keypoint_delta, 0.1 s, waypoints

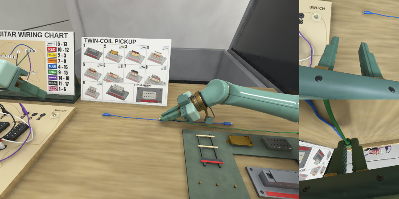R 60 374 417, -81 58 8, -6 5 -100, 10. L -296 199 314, 13 81 57, 97 1 -23, 35. Base. Head -16 35. Camera 416, 0 57 82, 100 0 0

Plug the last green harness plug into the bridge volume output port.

R492456500502502491507506512 L500500500499500500499500499 B500500500 E501500
